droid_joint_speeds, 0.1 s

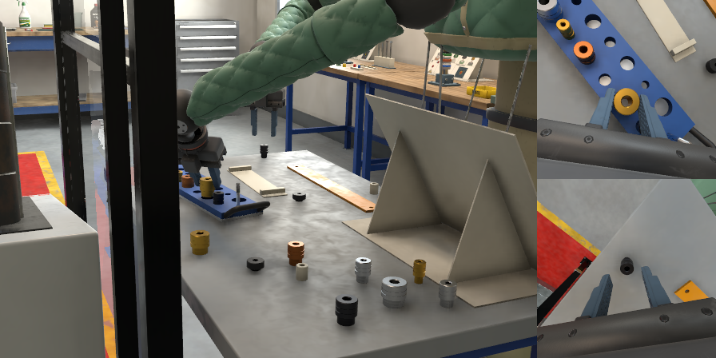R joints 16 70 -51 125 54 -76 -2, 487 -393 76, 0 0 -100, -80 61 0, 43. L joints 73 21 -107 70 -59 62 -98, 787 -22 60, -39 -42 -82, -74 68 0, 34. Torso joints 897. Base. Camera 1263 1331 462, -40 -88 -27, -91 41 1

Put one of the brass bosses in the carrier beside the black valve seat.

[0.00, 0.00, 0.00, 0.00, 0.00, 0.00, 0.00, 0.60, -0.03, -0.03, 0.00, -0.05, 0.00, 0.00, -0.03, 0.80, 0.000, 0.000, 0.000, 0.00]
